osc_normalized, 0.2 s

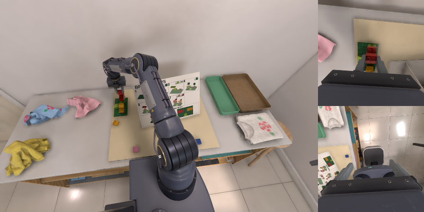R 376 32 485, 0 0 -100, 0 -100 0, 110. L -203 727 118, -1 -1 -100, 100 -2 -1, 31. Base. Head 82 55. Camera -19 74 832, 8 57 -82, 99 -14 0

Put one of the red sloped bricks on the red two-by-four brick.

[0.000, 0.000, 0.000, 0.000, 0.000, 0.000, -1.00, 0.009, 0.029, -0.068, 0.000, 0.000, 0.000, 1.00, 0.000, 0.000, 0.000, 0.000, 0.000]
